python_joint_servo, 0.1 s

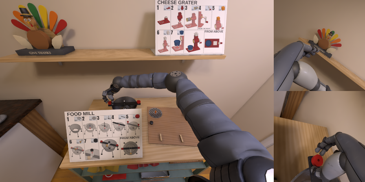R joints 96 21 -110 71 92 -39 16, 676 -39 177, 0 0 -100, 80 60 0, 34, tips 14 22 124, 24 71 125, 7 71 125, -10 40 66, -21 39 60. L joints 17 46 55 140 83 -75 80, 373 331 550, 59 -80 -10, -78 -53 -33, 96, tips 15 12 123, 21 -106 124, 4 -106 125, -13 -107 122, -28 -104 102. Torso joints 798. Base. Camera 131 -33 646, 75 -31 -58, -39 -92 0
right.servo_j([1.679, 0.360, -1.915, 1.232, 1.604, -0.689, 0.277])
right.gripper.move(0.034)
right.move_thumb(0.014, 0.022, 0.124)
right.move_index(0.024, 0.071, 0.125)
right.move_middle(0.007, 0.071, 0.125)
right.move_ring(-0.010, 0.040, 0.066)
right.move_little(-0.021, 0.039, 0.060)
left.servo_j([0.299, 0.808, 0.957, 2.442, 1.444, -1.308, 1.391])
left.gripper.move(0.096)
left.move_thumb(0.015, 0.012, 0.123)
left.move_index(0.021, -0.106, 0.124)
left.move_middle(0.004, -0.106, 0.125)
left.move_ring(-0.013, -0.107, 0.122)
left.move_little(-0.028, -0.104, 0.102)
torso.move(0.798)
base.move(0.000, 0.000, 0.000)

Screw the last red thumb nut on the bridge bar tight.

right.servo_j([1.550, 0.360, -1.691, 1.088, 1.798, -0.826, -0.308])
right.gripper.move(0.035)
right.move_thumb(0.015, 0.022, 0.124)
right.move_index(0.023, 0.071, 0.125)
right.move_middle(0.006, 0.071, 0.125)
left.servo_j([0.298, 0.806, 0.959, 2.440, 1.445, -1.308, 1.387])
